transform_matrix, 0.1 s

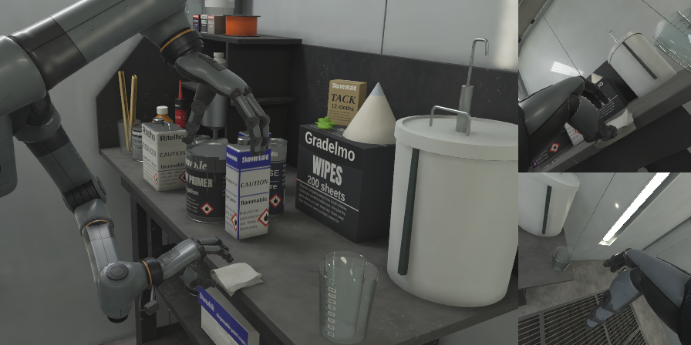R 595 38 401, 0 0 -100, 100 0 0, 96, tips 17 -13 122, 29 106 123, 6 107 125, -18 107 121. L 500 278 42, 56 63 -54, -36 -40 -84, 48, tips 17 -15 124, 26 -79 125, 6 -79 124, -13 -40 66. Camera 857 -715 598, -25 92 -30, 96 27 3
right matrix: -0.001 1.000 -0.001 0.595 1.000 0.001 0.000 0.038 0.000 -0.001 -1.000 0.401; gripper: 0.096; thumb: 0.017 -0.013 0.122; index: 0.029 0.106 0.123; middle: 0.006 0.107 0.125; ring: -0.018 0.107 0.121
left matrix: 0.746 -0.361 0.559 0.500 -0.666 -0.402 0.628 0.278 -0.002 -0.841 -0.541 0.042; gripper: 0.048; thumb: 0.017 -0.015 0.124; index: 0.026 -0.079 0.125; middle: 0.006 -0.079 0.124; ring: -0.013 -0.040 0.066

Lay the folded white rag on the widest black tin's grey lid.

left matrix: 0.746 -0.264 0.611 0.500 -0.666 -0.295 0.686 0.277 -0.001 -0.918 -0.396 0.029; thumb: 0.017 -0.014 0.123; index: 0.027 -0.079 0.125; ring: -0.013 -0.040 0.067
